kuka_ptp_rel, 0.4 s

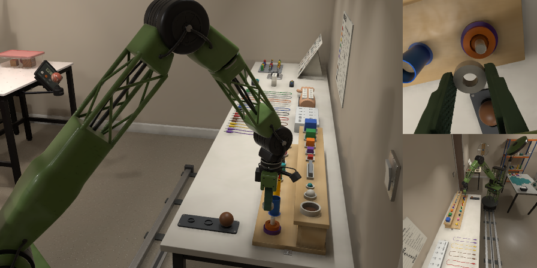R joints 11 39 106 1 35 41, 817 -147 92, 0 1 -100, -79 -61 0, 34. Torso joints 550. Base. Camera -78 -919 826, 58 72 -38, 78 -63 0

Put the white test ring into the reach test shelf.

PTP_REL {A1 1.75, A2 0.44, A3 0.19, A4 0.01, A5 -0.64, A6 -1.76}
GRIP(24.7)
